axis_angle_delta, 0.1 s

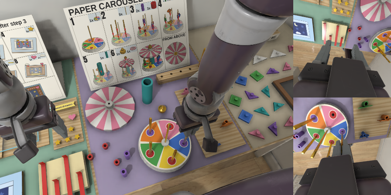R 319 -69 934, 0 0 -100, 0 -100 0, 7. L 380 274 1023, 0 -1 -100, 0 -100 1, 60. Base. Camera 149 109 1469, 49 -16 -86, -31 -95 0

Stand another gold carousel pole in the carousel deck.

right position: 0.0 0.1 -0.3; gripper: 0.0
left position: 0.0 0.0 0.0
base: 0.0 0.0 0.0
